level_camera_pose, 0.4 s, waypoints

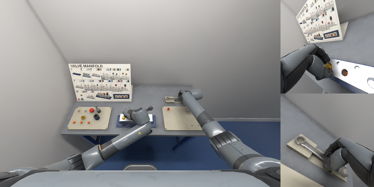R 351 737 524, 0 100 -1, 3 1 100, 15, tips 16 32 123, 25 63 125, 6 63 124, -13 42 57. L -62 679 326, 0 100 0, 73 1 -69, 31, tips 17 -23 124, 26 -70 125, 6 -70 125, -13 -41 66. Base. Head 0 52. Camera 752, 0 78 62, 100 0 0
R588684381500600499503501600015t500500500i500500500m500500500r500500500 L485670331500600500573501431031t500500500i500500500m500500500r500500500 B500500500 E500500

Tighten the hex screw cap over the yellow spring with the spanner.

R588684381500600499503501600000t502516495i499491497m500492497r500499501 L485670331500600500573501431010t501485498i499510499m500509499r500500497
